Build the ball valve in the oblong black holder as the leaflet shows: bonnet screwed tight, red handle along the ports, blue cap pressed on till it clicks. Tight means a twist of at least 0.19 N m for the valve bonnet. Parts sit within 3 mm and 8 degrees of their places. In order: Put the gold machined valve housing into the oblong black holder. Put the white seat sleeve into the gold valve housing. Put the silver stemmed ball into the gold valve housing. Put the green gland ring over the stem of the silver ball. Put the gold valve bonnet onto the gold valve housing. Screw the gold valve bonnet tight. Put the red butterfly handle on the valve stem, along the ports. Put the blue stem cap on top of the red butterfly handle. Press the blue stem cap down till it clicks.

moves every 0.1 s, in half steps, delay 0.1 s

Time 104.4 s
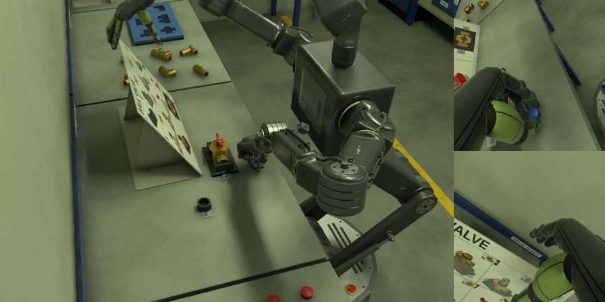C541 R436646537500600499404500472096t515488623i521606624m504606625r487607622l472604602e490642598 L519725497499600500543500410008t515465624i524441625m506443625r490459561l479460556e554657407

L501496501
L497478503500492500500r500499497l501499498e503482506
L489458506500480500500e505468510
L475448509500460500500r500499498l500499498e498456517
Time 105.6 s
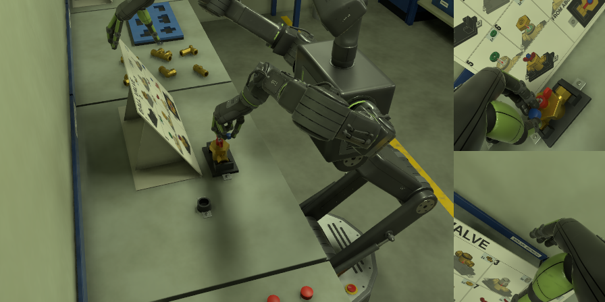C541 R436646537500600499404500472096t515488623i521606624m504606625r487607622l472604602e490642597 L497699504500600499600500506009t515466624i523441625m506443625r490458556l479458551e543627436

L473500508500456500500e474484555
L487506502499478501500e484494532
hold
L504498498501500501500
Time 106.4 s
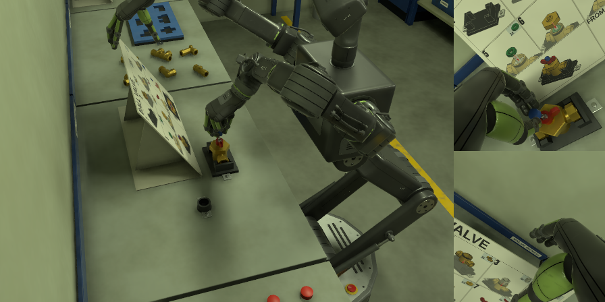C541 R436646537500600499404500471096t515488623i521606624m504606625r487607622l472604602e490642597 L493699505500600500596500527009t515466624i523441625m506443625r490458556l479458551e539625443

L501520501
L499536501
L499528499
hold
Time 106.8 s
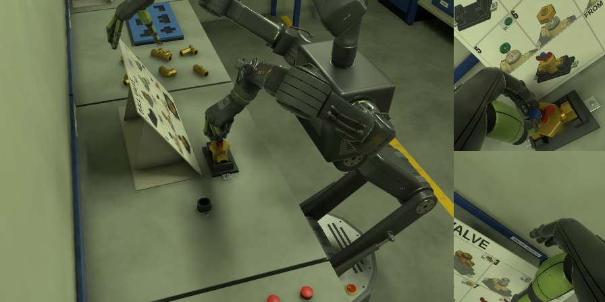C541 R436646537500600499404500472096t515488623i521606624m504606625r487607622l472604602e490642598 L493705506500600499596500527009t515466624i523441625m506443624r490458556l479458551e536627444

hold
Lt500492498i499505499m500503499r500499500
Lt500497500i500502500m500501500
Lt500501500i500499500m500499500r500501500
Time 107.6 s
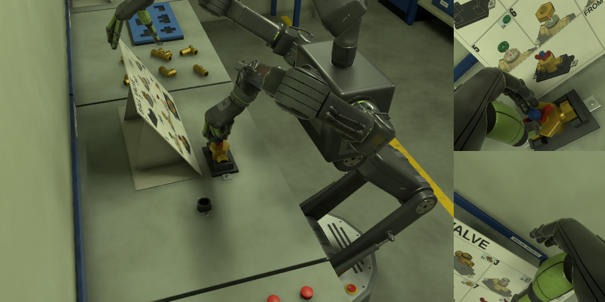C541 R436646537500600499404500472096t515488623i521606624m504606625r487607622l472604602e490642597 L493705506500600499596500527020t515471625i524435625m506437625r490458557l479458552e536627444

Li500497500r500501507l501502506
Lt500501500l501502504
L501490499m500500501r500500504l500500503
L501482499r500500502l500500502
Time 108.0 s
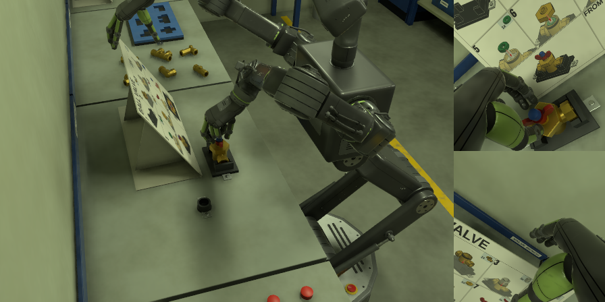C541 R436646537500600499404500471096t515488623i521606624m504606625r487607622l472604602e490642597 L493704506500600499596500527028t515475624i524431625m506432625r490460564l479461557e537627444

L504474498r500500502
L506472497
L506482497l500500501
L504492498
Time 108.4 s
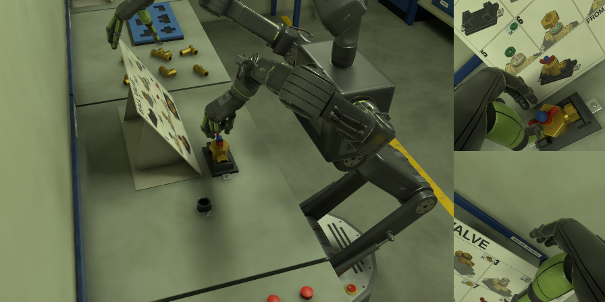C541 R436646537500600499404500472096t515488623i521606624m504606625r487607622l472604602e490642598 L493700505500600500596500527028t515475624i524431625m506432626r490460566l479461559e539626443

hold
hold
Lt501500500
Lt515495500i501489501m500495501r500500501
Lt540475492i503464497m501472504r500502515l500501506
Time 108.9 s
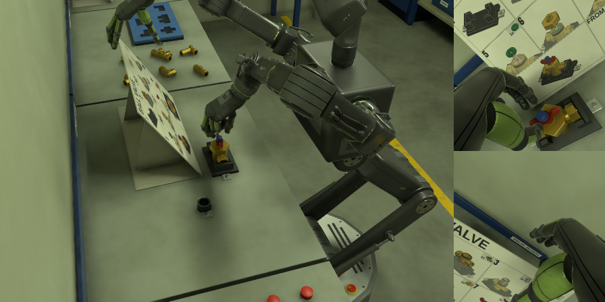C541 R436646537500600499404500472096t515488623i521606624m504606625r487607622l472604602e490642598 L493699505500600499596500527028t516475624i524431625m506432626r490460566l478460559e539625443

Lt549456477i503445486m500441496r497477547l496493530
Lt534443461i502442473m499429479r493426548l487458544
Lt501442456i500465479m498452478r493396511l479425522
Lt488462469m498479485l484432498
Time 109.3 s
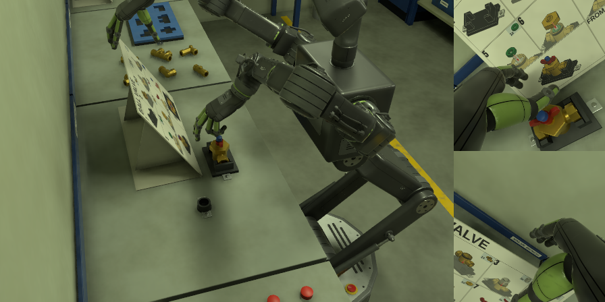C541 R436646537500600499404500472096t515488623i521606624m504606625r487607622l472604602e490642598 L493699505500600499596500527043t571423595i527367607m506363617r485412622l468438602e539625443

Lt490485488i500494494m499491492r500475487l495466488
Lt497500501i497507507m499502502r500499499l499489492
Lt499514510i491536524m499544519r501524514l501503503
Lt490528514i491569527m500591504r504572509l506534513
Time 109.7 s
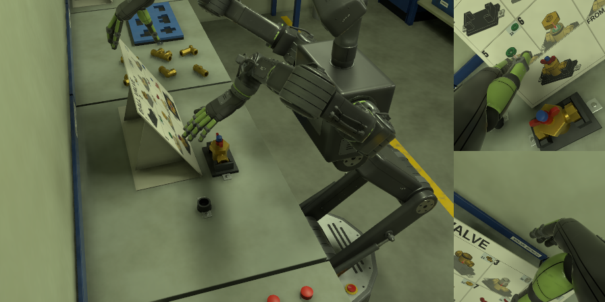C541 R436646537500600499404500472096t515488623i521606624m504606625r487607622l472604602e490642598 L493699505500600499596500527024t559398575i525364605m504354610r483363606l459384592e539625443

Lt478540509i495576514m502593465r506592473l515570496
Lt468544499i499555500m503555453r505566452l517567466
Lt475532494i500526496m502516470r503524458l505538460
Lt485517494m501503491
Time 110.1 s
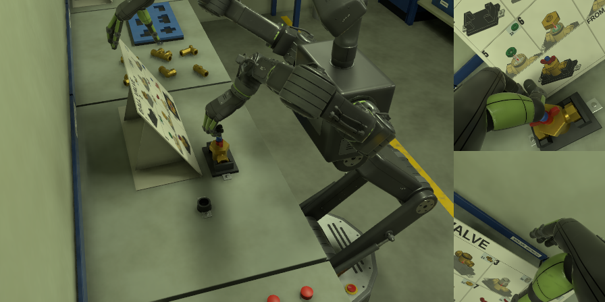C541 R436646537500600499404500472096t515488623i521606624m504606625r487607622l472604602e490642598 L493699505500600499596500527000t532444586i517446626m506456583r489459578l473460577e539625443

Lt494506497m500501494r501501493l503500490
L501500499t497502498i501504499m500500495r500500496
L501508499m500499497
L503518500i500502500
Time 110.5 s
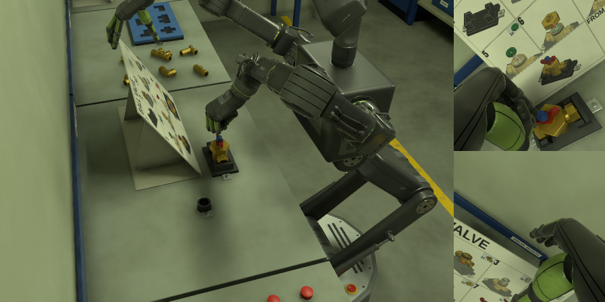C541 R436646537500600499404500472096t515488623i521606624m504606625r487607622l472604602e490642598 L493700505500600499596500527000t521455581i517452624m506457575r490460567l478462561e539626443

L503520500i500499500l500499499e493502507
L503518500
L504520498i500498501
L504524498i499495502
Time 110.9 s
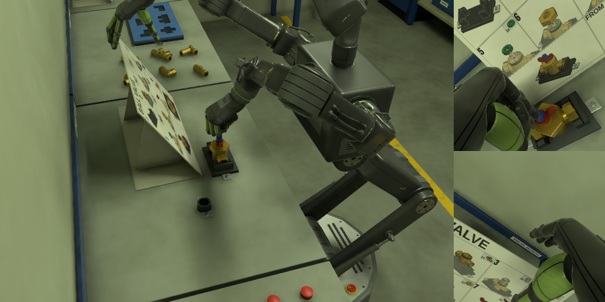C541 R436646537500600499404500472096t515488623i521606624m504606625r487607622l472604602e490642598 L493703506499600500596501527000t521456580i518456623m506456575r490460566l478461559e538626444

L506524497
Li499495502
Li498493502
hold
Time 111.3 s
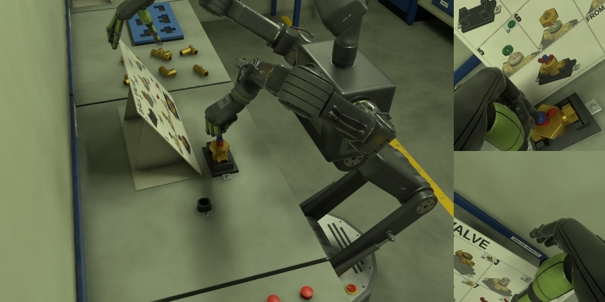C541 R436646537500600499404500472096t515488623i521606624m504606625r487607622l472604602e490642597 L493703505498600500596501527000t521456580i518458623m506456575r490460566l478461559e538626444

L508520497
L506506497
L507486498i498493502
L515458495i498492502
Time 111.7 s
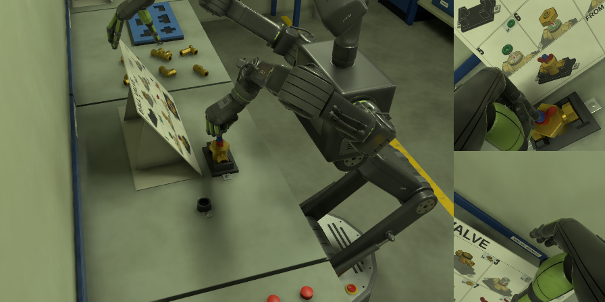C541 R436646537500600499404500472096t515488623i521606624m504606625r487607622l472604602e490642597 L493702505500600500596500527000t521456580i518455624m506456575r490460566l478461559e538626443

L529432489i499495502
L550420484i500498501e557468474
L564420480i500501500e567470469
L566428479e564478469
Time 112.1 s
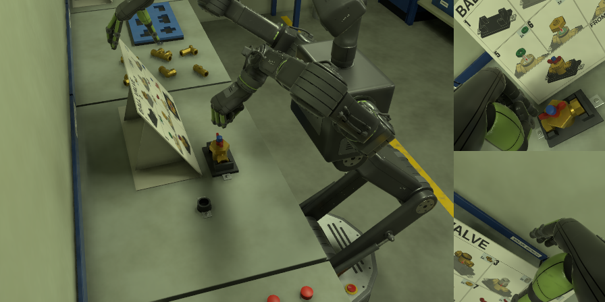C541 R436646537500600499404500471096t515488623i521606624m504606625r487607622l472604602e490642598 L501688503500600500596500527000t521456580i517450625m506456575r490460566l478461559e550620438

L559436478e558486469
L546450483
L535464489
L520482494
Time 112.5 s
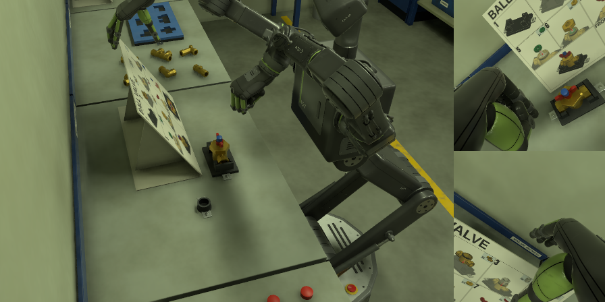C541 R436646537500600499404500472096t515488623i521606624m504606625r487607622l472604602e490642597 L512676499500600500596500527000t521456580i517452624m506456575r490460566l478461559e560618433

hold
L503498500
hold
hold
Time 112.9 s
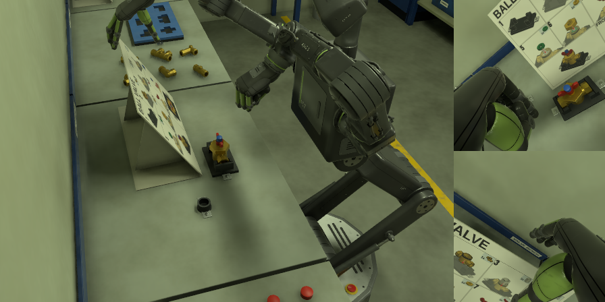C541 R436646537500600499404500472096t515488623i521606624m504606625r487607622l472604602e490642597 L514674498500600500596500527000t521456580i517452624m506456575r490460566l478461559e561618432

hold
hold
hold
hold
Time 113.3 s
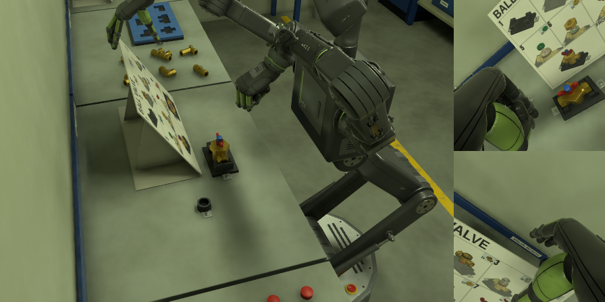C541 R436646537500600499404500471096t515488623i521606624m504606625r487607622l472604602e490642597 L514674498500600499596500527000t521456580i517452624m506456575r490460566l478461559e561618432

hold
hold
hold
hold
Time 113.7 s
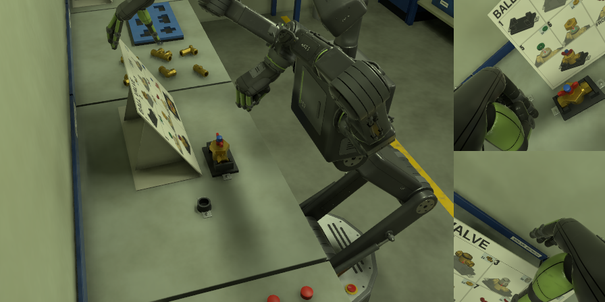C541 R436646537500600499404500472096t515488623i521606624m504606625r487607622l472604602e490642597 L514674498500600499596500527000t521456580i517452624m506456575r490460566l478461559e561618432

done
